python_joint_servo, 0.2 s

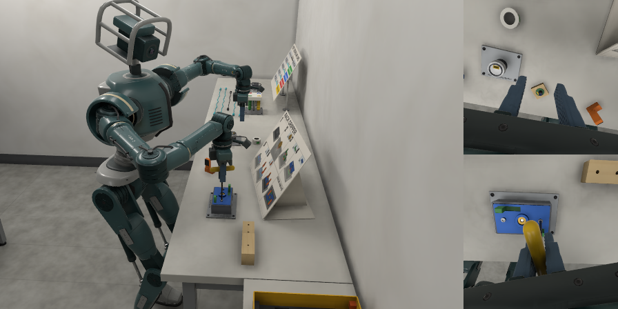R joints 82 40 -78 111 -94 99 -139, 417 -142 150, 0 -1 -100, 49 -87 1, 13. L joints 114 86 -107 121 -85 95 50, 344 379 178, 0 0 -100, 25 -97 0, 42. Torso joints 421. Base. Camera 793 -1294 851, -25 86 -45, 96 29 2
right.servo_j([1.425, 0.697, -1.356, 1.941, -1.635, 1.730, -2.430])
right.gripper.move(0.013)
left.servo_j([1.987, 1.497, -1.862, 2.118, -1.479, 1.664, 0.874])
left.gripper.move(0.042)
torso.move(0.421)
base.move(0.000, 0.000, 0.000)

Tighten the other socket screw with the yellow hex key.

right.servo_j([1.422, 0.697, -1.358, 1.942, -1.638, 1.728, -2.430])
right.gripper.move(0.000)
